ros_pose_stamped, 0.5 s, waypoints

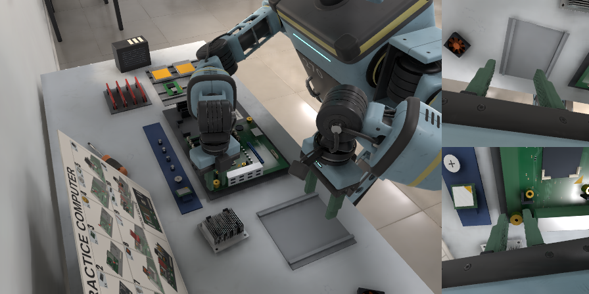R 506 136 43, 1 0 -100, -99 -16 -1, 24. L 383 374 172, 0 0 -100, 1 -100 0, 60. Base. Camera 739 734 732, -29 -69 -66, -92 40 -2
right_pose: {position: {x: 0.5063, y: 0.1360, z: 0.0434}, orientation: {x: -0.760, y: 0.650, z: -0.005, w: 0.001}}
right_gripper: {position: 0.0238}
left_pose: {position: {x: 0.3827, y: 0.3742, z: 0.1721}, orientation: {x: 1.000, y: 0.003, z: 0.002, w: 0.001}}
left_gripper: {position: 0.0603}
base: {forward: 0.0000, left: 0.0000, turn_left: 0.000}

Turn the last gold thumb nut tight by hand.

right_pose: {position: {x: 0.5067, y: 0.1354, z: 0.0432}, orientation: {x: -0.966, y: 0.260, z: -0.003, w: -0.002}}
right_gripper: {position: 0.0269}
base: {forward: -0.0001, left: -0.0001, turn_left: 0.000}
